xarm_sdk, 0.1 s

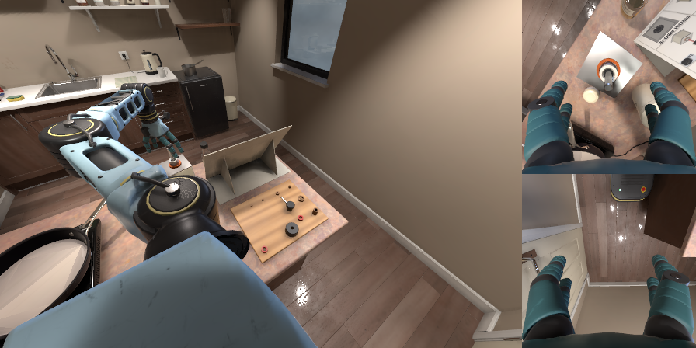R 485 -239 1285, 0 0 -100, 0 100 0, 112, tips 19 -66 131, 19 66 131, -19 66 131, -19 -66 131. L 66 769 1149, 0 0 -100, 66 -75 0, 112, tips 18 64 131, 19 -64 131, -19 -63 131, -19 63 131. Base. Head 58 45. Camera 95 72 1585, 38 60 -71, 85 -53 0
right.set_servo_cartesian([484.6, -239.3, 1284.7, -180.0, -0.1, 179.9])
right.set_gripper_position(850)
right.move_thumb(18.6, -65.8, 131.2)
right.move_index(18.6, 65.7, 131.2)
right.move_middle(-18.6, 65.7, 131.2)
right.move_ring(-18.6, -65.7, 131.2)
left.set_servo_cartesian([66.2, 769.2, 1148.8, 179.9, 0.0, 41.6])
left.set_gripper_position(850)
left.move_thumb(18.3, 63.7, 131.3)
left.move_index(18.6, -64.2, 131.5)
left.move_middle(-18.6, -63.5, 131.3)
left.move_ring(-18.6, 63.2, 131.2)
base.move(0.0, 0.0, 0.0)
head.move(57.9, 44.9)

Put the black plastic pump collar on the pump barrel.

right.set_servo_cartesian([484.5, -239.7, 1284.7, -180.1, -0.1, 179.9])
left.set_servo_cartesian([77.0, 753.8, 1185.8, 179.9, 0.0, 40.6])
left.set_gripper_position(834)
left.move_thumb(18.3, 62.7, 132.3)
left.move_index(18.6, -62.2, 132.5)
left.move_middle(-18.6, -61.5, 132.3)
left.move_ring(-18.6, 60.2, 132.2)
head.move(57.8, 44.9)
